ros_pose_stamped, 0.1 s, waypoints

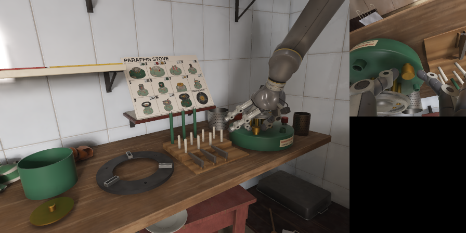R 610 68 99, 38 9 -92, 0 100 10, 40, tips 0 -33 176, 30 125 157, 0 31 178, -30 125 157. Base. Camera -77 487 355, 96 -12 -25, -14 -99 -6
pose: {position: {x: 0.6103, y: 0.0676, z: 0.0993}, orientation: {x: 0.007, y: 0.980, z: 0.047, w: 0.191}}
gripper: {position: 0.0403}
thumb: {thumb_x: 0.0000, thumb_y: -0.0327, thumb_z: 0.1756}
index: {index_x: 0.0303, index_y: 0.1249, index_z: 0.1567}
middle: {middle_x: 0.0000, middle_y: 0.0309, middle_z: 0.1780}
ring: {ring_x: -0.0303, ring_y: 0.1246, ring_z: 0.1568}
base: {forward: 0.0000, left: 0.0000, turn_left: 0.000}

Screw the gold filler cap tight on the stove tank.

pose: {position: {x: 0.6102, y: 0.0678, z: 0.0984}, orientation: {x: 0.009, y: 0.981, z: 0.046, w: 0.188}}
gripper: {position: 0.0323}
thumb: {thumb_x: 0.0000, thumb_y: -0.0317, thumb_z: 0.1755}
index: {index_x: 0.0303, index_y: 0.1248, index_z: 0.1568}
middle: {middle_x: 0.0000, middle_y: 0.0289, middle_z: 0.1780}
ring: {ring_x: -0.0303, ring_y: 0.1239, ring_z: 0.1574}
